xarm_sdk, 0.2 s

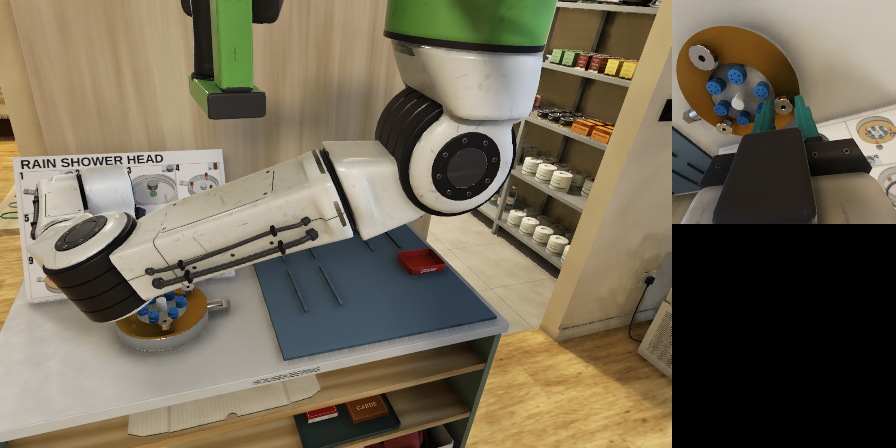R 777 321 915, 0 -1 -100, 26 97 -1, 31. Base. Camera -5 287 1463, 78 -41 -47, -43 -90 7
arm.set_servo_cartesian([777.4, 320.6, 914.9, -179.5, 0.1, 165.0])
arm.set_gripper_position(279)
base.move(0.0, 0.0, 0.0)

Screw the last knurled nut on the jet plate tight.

arm.set_servo_cartesian([778.0, 319.8, 912.5, -179.5, 0.1, 169.0])
